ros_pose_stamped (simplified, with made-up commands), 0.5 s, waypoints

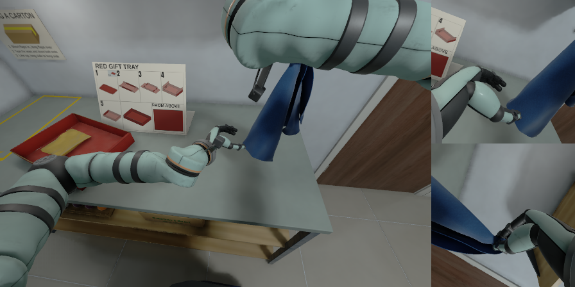R 571 -102 1177, 39 -82 -43, 90 43 0, 0, tips 12 31 106, 18 41 105, 3 38 106. L 522 4 970, 38 -83 -42, -91 -42 0, 53, tips 13 -7 104, 17 -72 105, 3 -72 106. Base. Head 8 36. Camera 179 13 1312, 67 11 -73, 14 -99 -3
right_pose: {position: {x: 0.5713, y: -0.1016, z: 1.1765}, orientation: {x: 0.454, y: 0.713, z: -0.285, w: 0.452}}
right_gripper: {position: 0.0000}
right_thumb: {thumb_x: 0.0116, thumb_y: 0.0306, thumb_z: 0.1055}
right_index: {index_x: 0.0182, index_y: 0.0411, index_z: 0.1052}
right_middle: {middle_x: 0.0028, middle_y: 0.0384, middle_z: 0.1058}
left_pose: {position: {x: 0.5217, y: 0.0041, z: 0.9704}, orientation: {x: 0.709, y: -0.456, z: 0.452, w: 0.291}}
left_gripper: {position: 0.0528}
left_thumb: {thumb_x: 0.0129, thumb_y: -0.0067, thumb_z: 0.1043}
left_index: {index_x: 0.0175, index_y: -0.0720, index_z: 0.1054}
left_middle: {middle_x: 0.0033, middle_y: -0.0723, middle_z: 0.1057}
base: {forward: 0.0000, left: 0.0000, turn_left: 0.000}
head: {pan: 0.138, tilt: 0.629}

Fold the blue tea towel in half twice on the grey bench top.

right_pose: {position: {x: 0.5713, y: -0.1018, z: 1.1766}, orientation: {x: 0.454, y: 0.713, z: -0.285, w: 0.452}}
right_thumb: {thumb_x: 0.0146, thumb_y: 0.0531, thumb_z: 0.0967}
right_index: {index_x: 0.0162, index_y: 0.0280, index_z: 0.0994}
right_middle: {middle_x: 0.0041, middle_y: 0.0319, middle_z: 0.1023}
left_pose: {position: {x: 0.5143, y: 0.0205, z: 0.9782}, orientation: {x: 0.709, y: -0.455, z: 0.453, w: 0.291}}
left_gripper: {position: 0.0531}
left_thumb: {thumb_x: 0.0128, thumb_y: -0.0060, thumb_z: 0.1045}
left_index: {index_x: 0.0180, index_y: -0.0725, index_z: 0.1054}
left_middle: {middle_x: 0.0033, middle_y: -0.0725, middle_z: 0.1057}
base: {forward: 0.0000, left: -0.0001, turn_left: 0.001}
